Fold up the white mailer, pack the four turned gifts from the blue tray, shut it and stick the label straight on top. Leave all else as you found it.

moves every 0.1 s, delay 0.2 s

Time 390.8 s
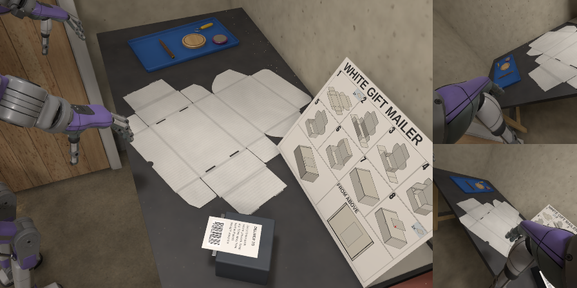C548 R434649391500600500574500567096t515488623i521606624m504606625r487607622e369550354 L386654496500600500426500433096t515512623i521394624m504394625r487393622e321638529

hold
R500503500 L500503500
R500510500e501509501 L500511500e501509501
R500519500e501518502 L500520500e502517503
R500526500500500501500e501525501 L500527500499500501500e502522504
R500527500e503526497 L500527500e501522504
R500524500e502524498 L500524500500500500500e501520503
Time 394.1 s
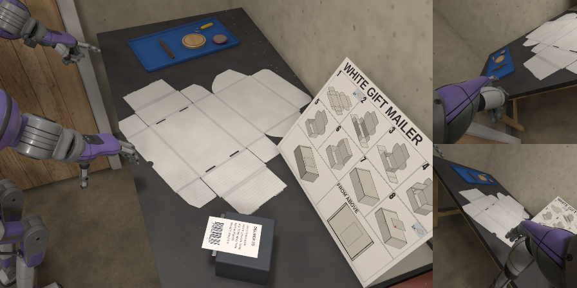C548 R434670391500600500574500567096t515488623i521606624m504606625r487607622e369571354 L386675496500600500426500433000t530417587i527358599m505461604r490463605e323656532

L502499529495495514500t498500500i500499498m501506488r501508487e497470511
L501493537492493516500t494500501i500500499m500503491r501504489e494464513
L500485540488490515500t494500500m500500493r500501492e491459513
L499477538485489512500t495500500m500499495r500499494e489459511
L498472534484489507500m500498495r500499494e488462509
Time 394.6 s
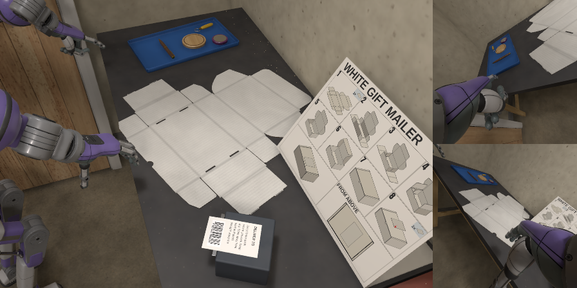C548 R434670391500600500574500567096t515488623i521606624m504606625r487607622e369571354 L386674507481598493432482429000t531417587i527356596m506473585r492477585e321645537

L498471528485490503500m500498495r500499494e488468507
L499476519488492501500m500498495r500498495e491478504
L500485511493495500500m500497495r500498495e494487502
Lm500497496r500498495
Lm500497496r499498495
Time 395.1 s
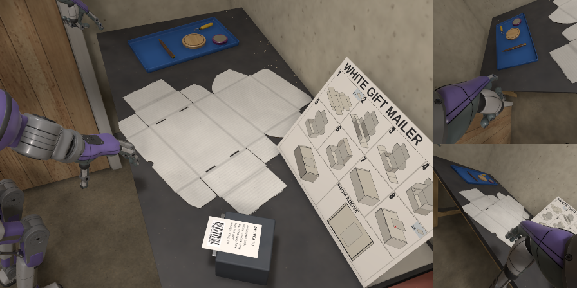C548 R434670391500600500574500567096t515488623i521606624m504606625r487607622e368571354 L385661522473589464449455426000t526417587i527357596m506470576r492475575e316628541

L500500500m500497496r499497496
Lm500497496r499497496
Rt500509501i501511495m500490500r500493500 Lm500497496r500497496
Rt499519502i502508497m500481501r500483503 Lm500497496r500497496
Rt499533503i503508497m499482501r498481503 Lm500496496r500497496
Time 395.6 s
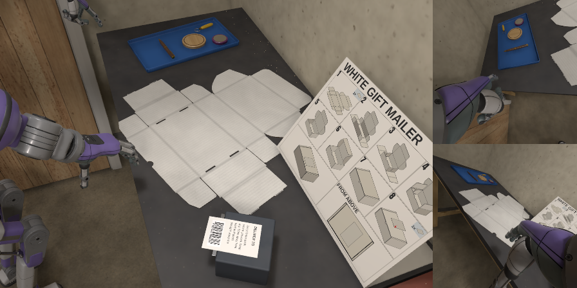C548 R434670391500600500574500567096t515488623i521606624m504606625r487607622e369571354 L386660523474589462450454427000t526417587i527357596m506465569r491471567e315626541

Rt500540499i502507496m499483499r497481501 Lr500497496
Rt503543492i502507496m500482497r498481499 Lr499496497
Rt506543484i501507496m501482496r500482498 Lr499496497
Rt508539478i501507496m501483495r502482497
Rt508533473i500507495m501484493r502483495
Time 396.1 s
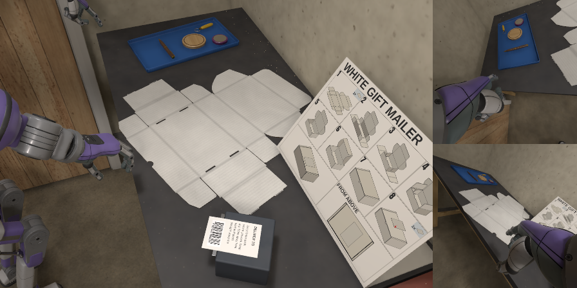C548 R434670391500600500574500567049t515533624i524615620m503580625r485581624e369571354 L386660523474589462450454427000t526417587i527357596m506460564r491466561e315626541

Rt507525475i500507495m501484492r502483494 Lr500499499
Rt504514483i501507495m501485491r502484493
Ri501507495m500486490r502485492
Ri501507495m500487489r502486491
Rt504500500i501507495m500489489r502487490
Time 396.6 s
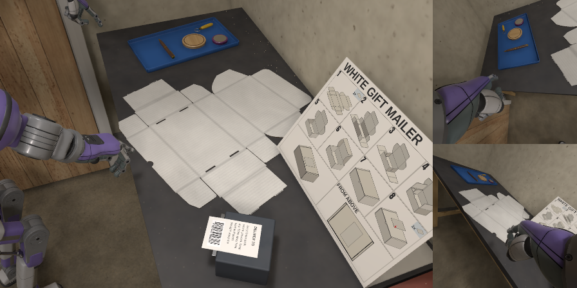C548 R434670391500600500574500567000t526582590i524621617m505553614r488553616e369571354 L386660523474589462450454427000t526417587i527357596m506460564r490462559e315626541

Rt505500500i501507495m499490488r502488489
R502501502501500500500t505500500i501507495m501491488r502489488
R505501506503501499500t505499499i500507495m500492487r501490487
R508502511505503498500t502499500i500506495m501493487r501491487
R511503516507505497500t497500500i500506494m500496488r501494488
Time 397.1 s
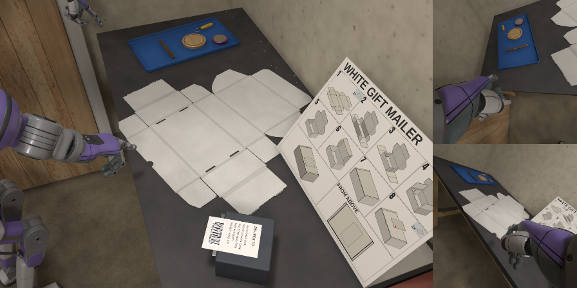C548 R434670392500600500574500567000t531584587i525628612m505535596r491532600e369571354 L386660523474589462450454427000t526417587i527357596m506460564r490462558e315626541

R515504521510506497500t495500500i501506494m500498491r501497491
R518505525512508497500t495501500i501506494m500501493r500499493
R520505528513510497500t496500500i501506494m500502495r500501494
R519505531513512498500i501506494m500502495r500501495e521534481
R518506533513513500500t498500500i501506494m500503495r500501495e523540482
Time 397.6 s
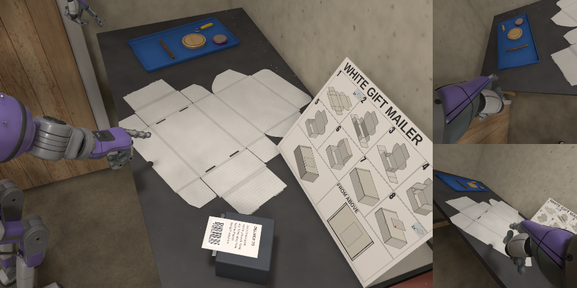C548 R441672401505599514580487559000t529583587i526634607m505529579r492523583e374579347 L386660523474589462450454426000t526417587i527357596m506460564r490462558e315626541

R515509534512514503500i500506494m500503496r500502495e526546484
R511511537511514507500i500505494m500503496r499502495e528550487
R503511540510513511500i500504495m500503496r499502495e529553492
R495513541508511514500i501504495m500503496r499502495e529556498
R489512542505508516500m500503496r500502495e529556504
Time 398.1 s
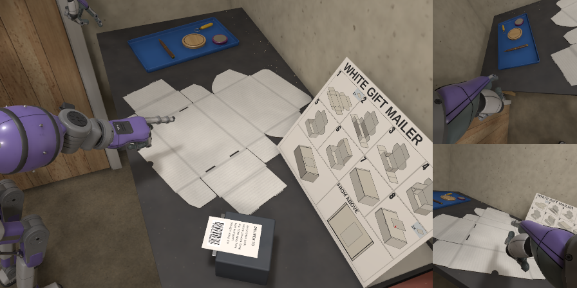C548 R450675419508594534591480535000t526584587i526642599m505533571r492526574e387599340 L386659523474589462450454426000t526417587i527357596m506460564r490462558e315626541

R487508539501506516500m500504496r500503496e529554512
R488502531496504515500i500500499m500504497r500503496e527547518
R490496524492502513500r500503496
R490491516489499511500r500503496
R488487513488496510500i500503496r500503496e522526529
